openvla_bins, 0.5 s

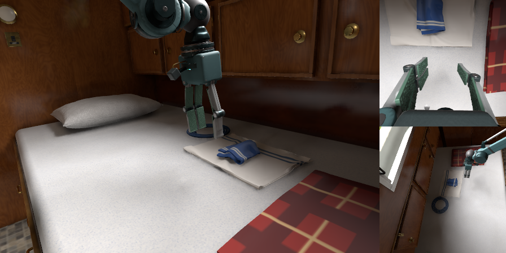R 50 1 703, 14 93 34, 55 21 -81, 90. Camera 1015, -7 -96 -29

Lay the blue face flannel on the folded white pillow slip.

126 129 126 128 128 128 139
